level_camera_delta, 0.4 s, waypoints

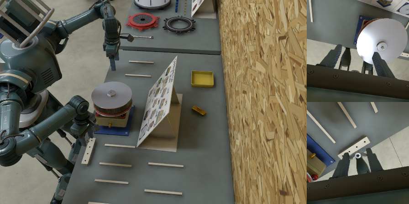R -300 1046 879, 0 100 0, -46 0 -89, 40. L -197 903 1242, 0 100 1, -10 1 -99, 75. Base. Camera 2019, -1 68 73, 100 1 0

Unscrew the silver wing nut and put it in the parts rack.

R467582412500549500490 L479548408499500500490 B500500500
